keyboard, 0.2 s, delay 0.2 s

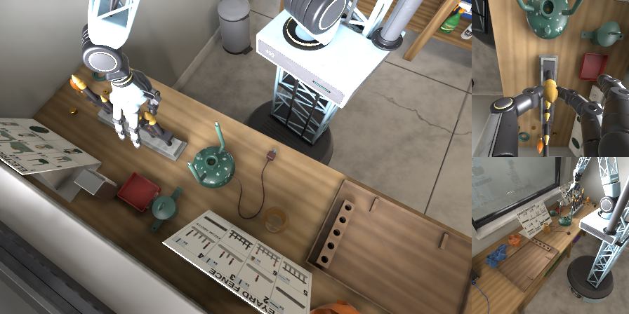R -325 709 421, -1 100 -4, -50 -4 -87, 15, tips 0 -21 175, 30 96 176, 0 17 177, -30 96 176. Base. Camera 974, -6 93 36, 100 6 0

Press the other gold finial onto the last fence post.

> f2 x15
